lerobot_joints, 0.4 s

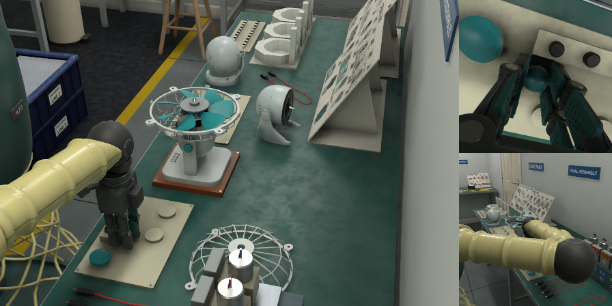R joints 99 61 74 137 87 81 -97, 503 -208 23, 0 0 -100, 12 99 0, 24. Torso joints 535. Base. Camera 858 -1042 844, -13 81 -57, 99 15 -1
{"j1.pos": 99.1, "j2.pos": 60.8, "j3.pos": 73.7, "j4.pos": 137.2, "j5.pos": 86.6, "j6.pos": 81.3, "j7.pos": -97.2, "grip.pos": 22, "t1.pos": 534.8, "forward.pos": 0.0, "left.pos": 0.0, "turn_left.pos": 0.0}

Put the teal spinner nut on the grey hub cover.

{"j1.pos": 100.1, "j2.pos": 60.8, "j3.pos": 74.2, "j4.pos": 137.3, "j5.pos": 88.0, "j6.pos": 81.8, "j7.pos": -97.4, "grip.pos": 13, "t1.pos": 534.9, "forward.pos": 0.0, "left.pos": 0.0, "turn_left.pos": 0.0}
